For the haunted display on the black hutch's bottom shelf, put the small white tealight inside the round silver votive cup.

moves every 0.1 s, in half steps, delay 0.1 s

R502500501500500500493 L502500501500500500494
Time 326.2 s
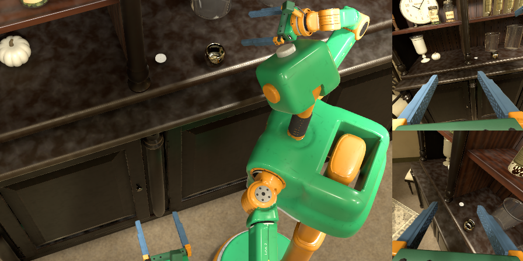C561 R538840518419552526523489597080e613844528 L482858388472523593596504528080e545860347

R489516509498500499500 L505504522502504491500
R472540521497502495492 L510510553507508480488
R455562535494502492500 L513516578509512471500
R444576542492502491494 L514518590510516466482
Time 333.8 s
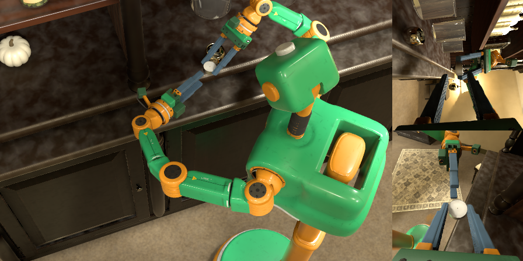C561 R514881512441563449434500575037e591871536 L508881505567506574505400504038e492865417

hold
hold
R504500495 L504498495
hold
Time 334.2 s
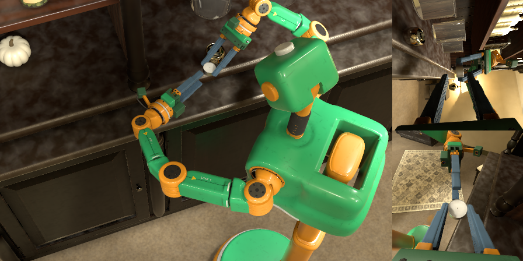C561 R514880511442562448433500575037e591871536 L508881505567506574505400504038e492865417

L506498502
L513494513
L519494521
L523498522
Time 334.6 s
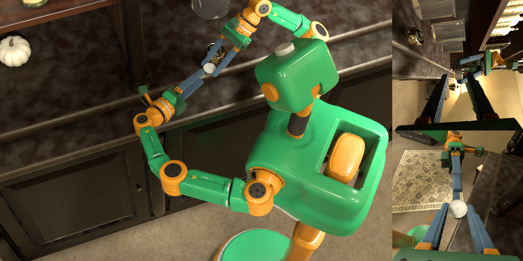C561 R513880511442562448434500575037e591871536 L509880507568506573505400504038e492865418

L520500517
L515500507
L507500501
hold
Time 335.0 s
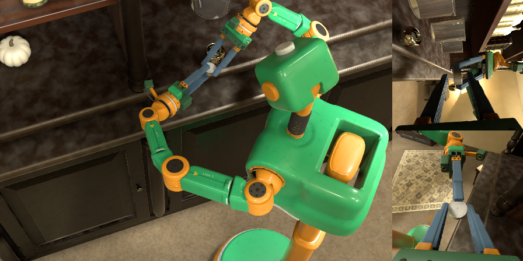C561 R514880511442562448434500575037e591871536 L513880511568506573505400505038e493865421

hold
L503498497500500500475
hold
hold
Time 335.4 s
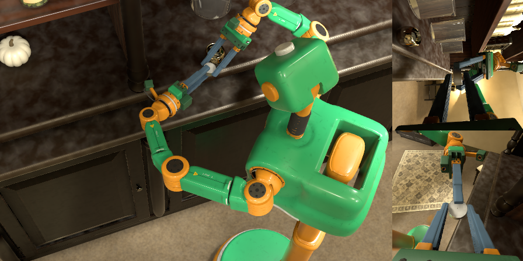C561 R514880511442562448433500575037e591871536 L513880511567507574505400505016e493865421

hold
R503500497500500500514
R501500496500500500513 L501500496500500500495
hold
R503500497
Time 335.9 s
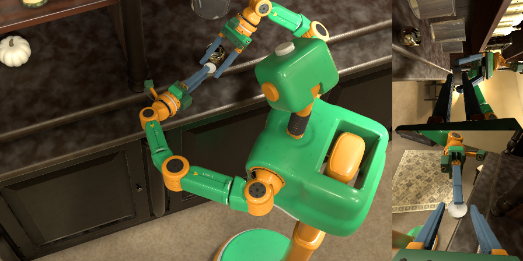C561 R514880511442562448433500575050e591871536 L513880511567507574505400505016e493865421

R504498498
R512490505 L504498495
R521480512
R527474517
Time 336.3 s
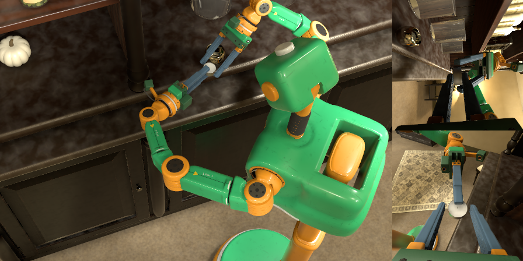C561 R514880512442562448433500575050e592871536 L513880511567507574505400505016e493865421

R529472519503500503488 L501500496495500493500
R521480512513500503500 L501500496470496467500
R512490502523500506500 L503500497445494438500
R506494492529498509500 L502500494432494425500e501482511
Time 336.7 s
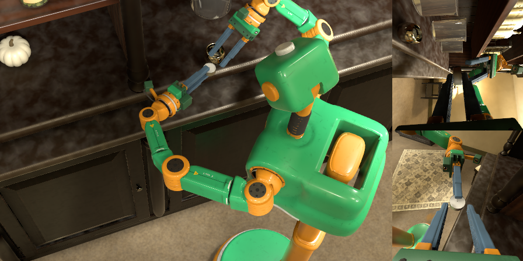C561 R519874516441563450434497575038e594868537 L513880511567507574495401514016e493865421

R505494491530498507500 L502500494429494420500
R504494493530498507500 L501500496428492421500
R505494494529498506500 L501500496434492426500
R505496494529496506500 L503498497458496454500
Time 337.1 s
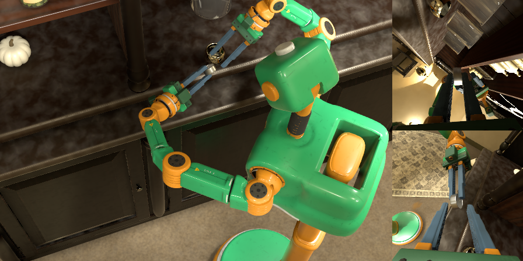C561 R520873515437569465434477571038e595866537 L513880511568506573445438556016e493862422

R505496494527496505500 L503498497484498482500
R504496495517498501500
L501500496500500500500
hold
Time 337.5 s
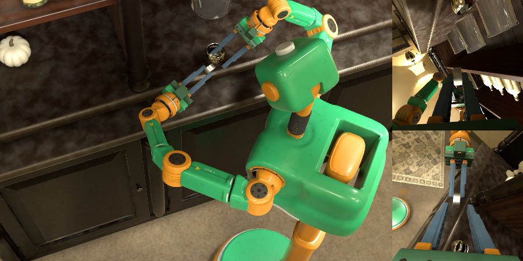C561 R520873515436573477434462565038e596862537 L513880511567506574433463564016e493861422

hold
hold
hold
R502500494 L502498494
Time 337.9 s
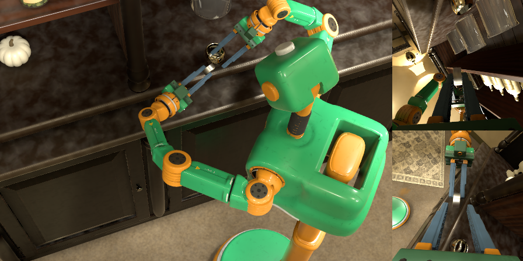C561 R520873515436573476433463565038e596862537 L513880511568506573433463564016e493861423

R504500493502500501500 L504498493
hold
hold
hold
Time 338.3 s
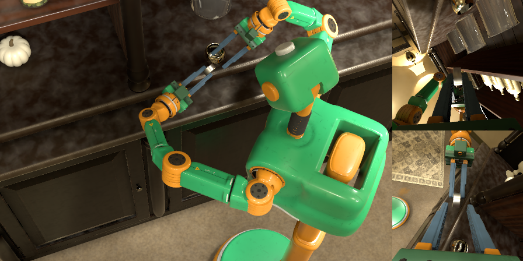C561 R521873514436573477434462564038e596863537 L513880511568506573433463564016e493861422

R495512493
R486522488498500499500
R482524487
R483520489
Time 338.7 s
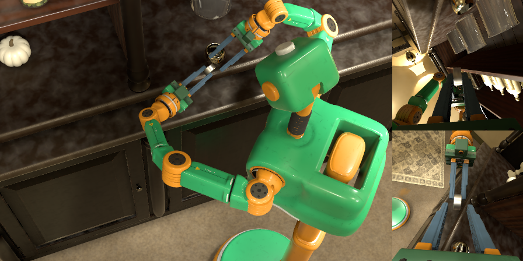C561 R518876513436573476433463565038e596863537 L513880511568506573433463564016e493861422

R489514491
R494508495
R498504496
hold
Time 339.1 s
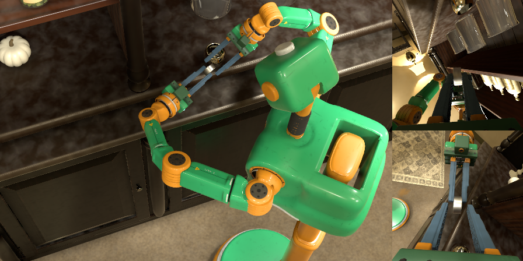C561 R516879512436573476433463565038e596861537 L513880511568506574433463564016e493861422

hold
R503500497500500500475
hold
hold
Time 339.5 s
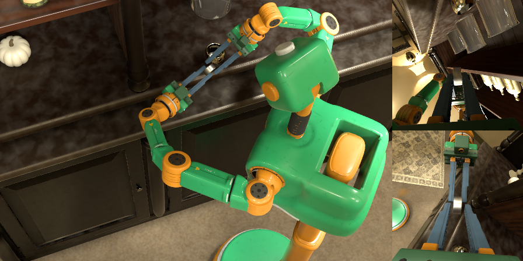C561 R516879512436573476433463565018e596861537 L513880511567506574433463564016e493861422

hold
R503498497502500501500 L504500495500500500518
R503498497502500501495
hold
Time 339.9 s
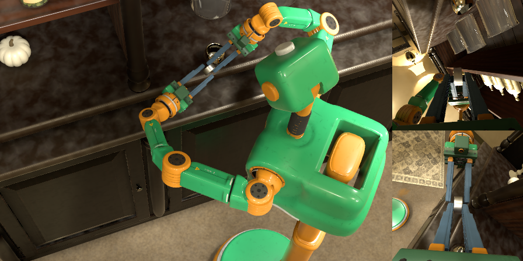C561 R516879512436573476433463565017e596861537 L513880511567506574433463564034e493861422

L501498496
R506498499 L498498493
R523488516505502497500 L484496476
R541484535512504495500 L467496459
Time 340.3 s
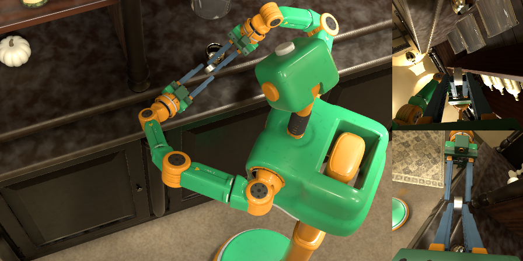C561 R517878513436573477433462564016e596862537 L512880510567506574433463564034e493861422

R545506558523506491500 L461496450
R538538576533508486500 L463494451
R530560585537510481500 L467494459
R525568586537512481500 L474496468
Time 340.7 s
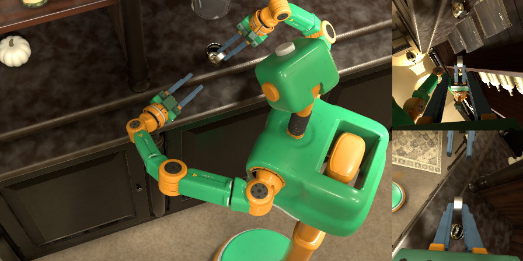C561 R524881526440580492433456560016e596869536 L504879501567506574433463564034e491860416

R522570586537512481500 L487498481
R517570582537512481500
R511566574535510483500
R503560562531508484500
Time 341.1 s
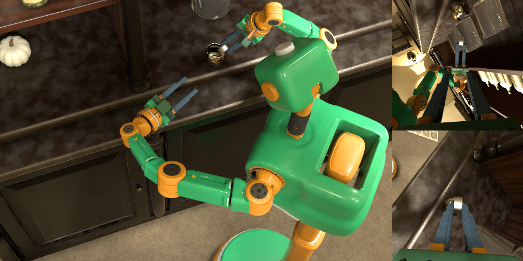C561 R527896544451586516431451554016e598875533 L501879498567507574433463564034e490860415

R491550545522504490500
R483538530512502495500
R487520515507502498500
hold
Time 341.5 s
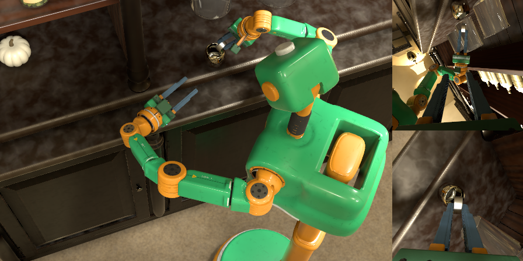C561 R525906554458586528429449549016e598875533 L501879498567506574433463564034e490860415

hold
hold
R494520498495500493500
R486542501490500487500
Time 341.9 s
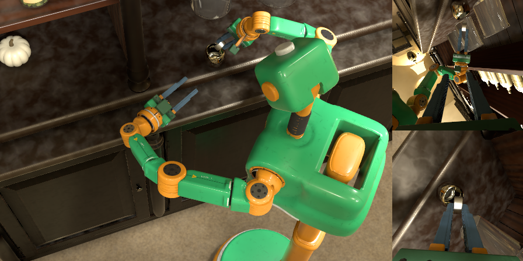C561 R525907554458586529430449549016e598875534 L501879498567506574433463564034e490860415

R484550507490500484500
R484550507490500487500
R485546506495498491500
R489538504497498495500
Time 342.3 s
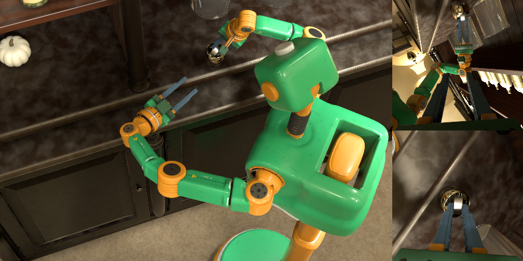C561 R521918556468592522425461553016e590876535 L501879498567506574433463564034e491860415

R493530502
R496524502
R499516502
R497510500500500500514
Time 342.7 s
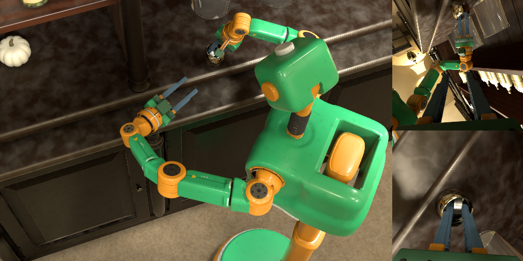C561 R519924557469593521424463553016e587879534 L501879498567506574433463564034e490860415

R498504499500502500505
hold
R503500497502500501500
R503500497501500498500
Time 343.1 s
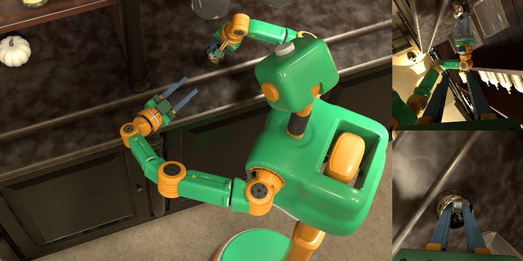C561 R518925557469593521424463553021e586880534 L501879498567506574433463564034e490860415

R505502494492500488500
R509504492484500479500
R509502489481500473500
R510500488480500471500
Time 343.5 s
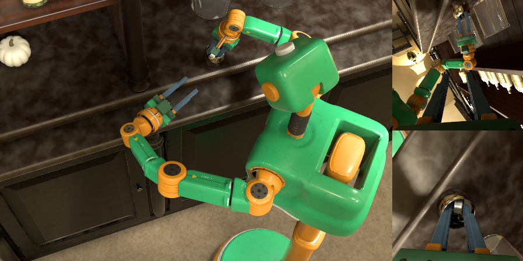C561 R520926557479597514421475556021e581880534 L501879498567506574433463564034e490860415

R512498486480500471500
R513496487482500475500
R509488489490498484500
R504482495498498496500
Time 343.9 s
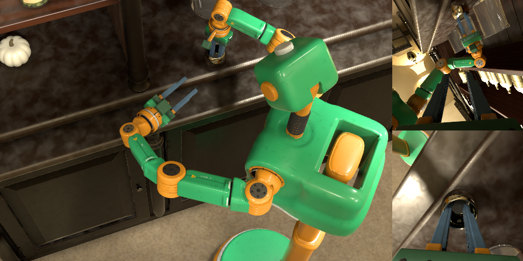C561 R521925555499600500418499557021e569877534 L501879498567506574433463564034e490860415

R500472500508500509500
R499462502513502519500e540486515
R501456498518502525500e557480519
R508454496517500527511
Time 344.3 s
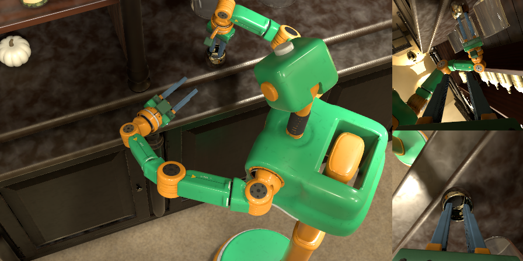C561 R521919556491599506418489557021e571875535 L501879498567506574433463564034e490860415

R527454496505498525500
R541458498494496523521
R544462500489494522500
R541466501489494519500
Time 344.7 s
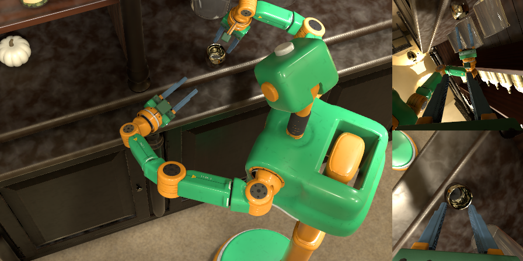C561 R527910555473596509421473555044e588869538 L501879498568506573433463564034e490860415

R537468497490492515512e565376484
R534468494491494514500e547382474
R531472497493498515500e533424473
R520484498
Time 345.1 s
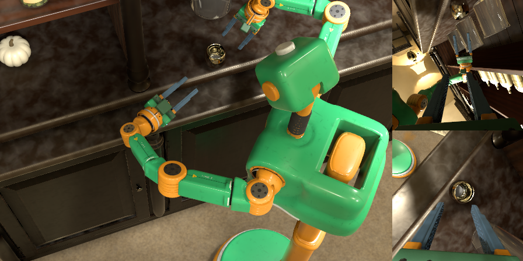C561 R534903556462592501423467555056e602846534 L501879498568506574433463564034e490860415

L503500497
hold
hold
R503500497500500500500
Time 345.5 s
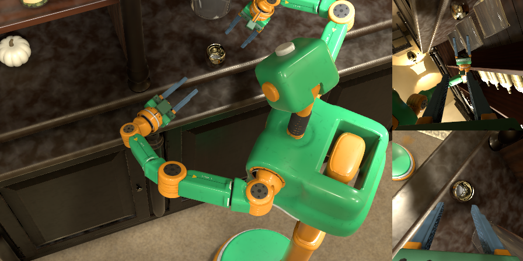C561 R536902556459591500424466555056e605842532 L501879498567506574433463564034e490860415

hold
hold
R501498496
hold
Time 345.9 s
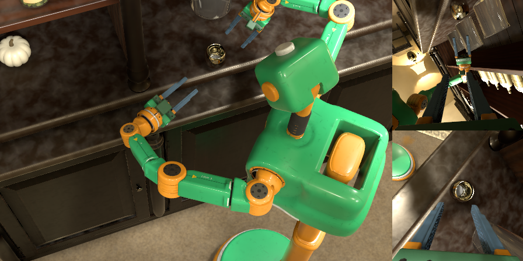C561 R536902556459591500424466555056e605842532 L501879498567506574433463564034e490860415

hold
hold
hold
hold
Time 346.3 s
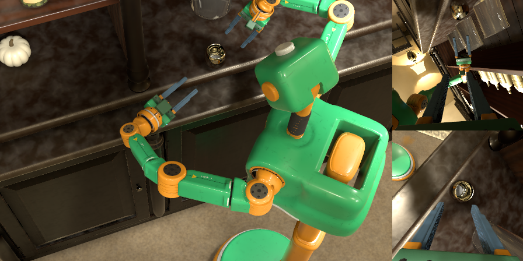C561 R535902556459591499424466555056e605842532 L501879498567506574433463564034e490860415

hold
hold
hold
hold
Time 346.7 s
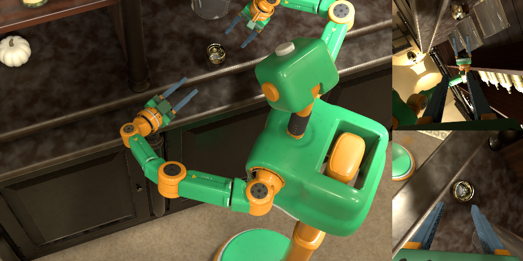C561 R536902556459591500424466555056e605842532 L501879498567506574433463564034e490860415

done
